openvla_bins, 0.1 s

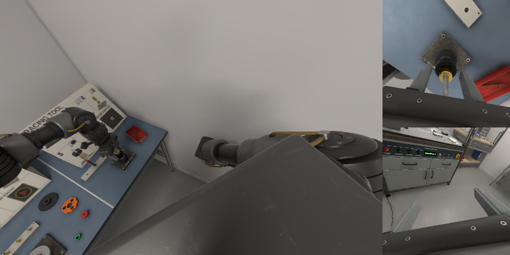R 402 447 485, 39 89 -21, -67 12 -73, 110. L -405 139 700, 0 59 81, -9 -80 59, 56. Camera 734, 0 -59 -81

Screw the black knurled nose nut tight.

128 128 128 128 128 128 255 128 128 128 128 104 95 129
